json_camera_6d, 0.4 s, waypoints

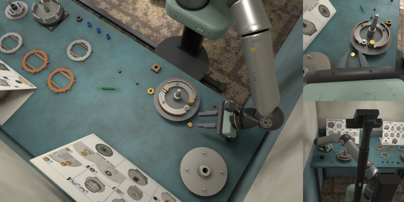R 178 68 807, -72 9 68, 20 -92 33, 30. Camera 863, 0 -33 -94
{"arm": {"position": [0.178, 0.068, 0.807], "rotation": [-0.662, -0.371, -0.651, 0.196, -0.924, 0.328], "gripper": 0.030}}

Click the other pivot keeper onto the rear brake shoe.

{"arm": {"position": [0.180, 0.080, 0.816], "rotation": [-0.646, -0.420, -0.638, 0.269, -0.907, 0.324], "gripper": 0.030}}
